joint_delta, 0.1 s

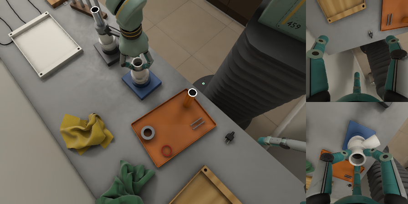R joints 85 71 -77 110 -131 121 17, 427 -408 1006, 1 -1 -100, -94 34 -1, 35, tips 0 -24 146, 22 13 146, -23 13 146. L joints 109 28 -90 99 -112 118 -58, 477 105 1120, 0 0 -100, 0 -100 0, 142, tips 0 82 147, 71 -41 147, -71 -41 147. Torso joints 386. Base. Camera 657 -151 1511, -26 -22 -94, -59 81 -3

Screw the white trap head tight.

R484500520502497509619485t500524488i465487480m531484481 L500501500501500500500500 B500500500
